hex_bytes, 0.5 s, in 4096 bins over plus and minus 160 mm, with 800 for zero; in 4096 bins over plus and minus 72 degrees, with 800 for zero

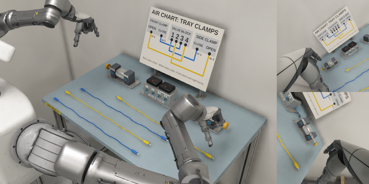R 264 875 867, 39 90 -19, 55 -7 83, 71, tips 9 -10 133, 17 107 136, 6 47 81, -11 43 72. L -250 666 1259, 0 100 0, -67 0 -74, 74, tips 9 10 133, 16 -112 134, 7 -47 80, -11 -43 71. Base. Camera 1021, -2 61 79, 100 3 0

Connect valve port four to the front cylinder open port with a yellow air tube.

8B474786B8BE89C8E24F68008008008008008008008008008008008008008008008008008004A6800800800800800800800800800800800800800800800
